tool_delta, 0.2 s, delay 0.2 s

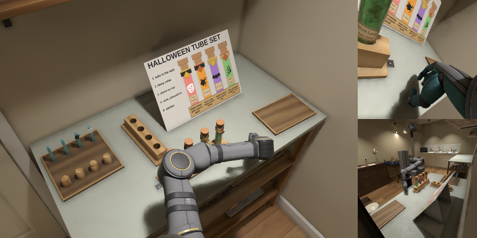R 272 938 696, -4 99 11, 23 -10 97, 14, tips 14 21 91, 14 58 91, 5 36 62. Base. Camera 960, 0 74 67, 100 0 0

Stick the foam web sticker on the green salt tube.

R483499494494540517499t501500499i500500500m500500500 B500500500
